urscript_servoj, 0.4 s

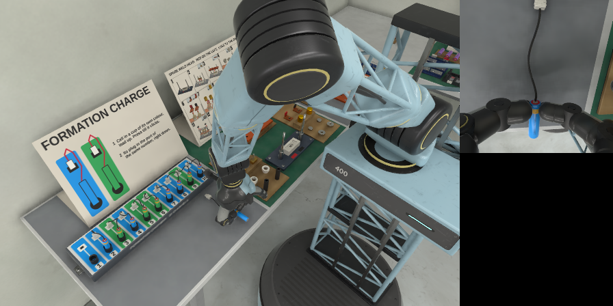R joints 4 51 -38 139 78 23 61, 330 -266 30, -15 -2 -99, -98 -14 15, 7, tips 0 -17 157, 30 100 174, 0 13 159, -30 100 174. Torso joints 579. Base. Camera 779 184 915, -48 -52 -70, -74 67 1
servoj([0.0754, 0.8827, -0.6649, 2.4192, 1.3641, 0.4026, 1.0645])
rq_move(244)
set_thumb([0.000, -0.017, 0.157])
set_index([0.030, 0.100, 0.174])
set_middle([0.000, 0.013, 0.159])
set_ring([-0.030, 0.100, 0.174])
set_torso([0.579])
set_base([0.000, 0.000, 0.0000])

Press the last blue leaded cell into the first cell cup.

servoj([-0.0164, 0.7881, -0.7175, 2.4759, 1.3799, 0.2948, 1.0831])
rq_move(255)
set_thumb([0.000, -0.015, 0.156])
set_middle([0.000, 0.009, 0.157])
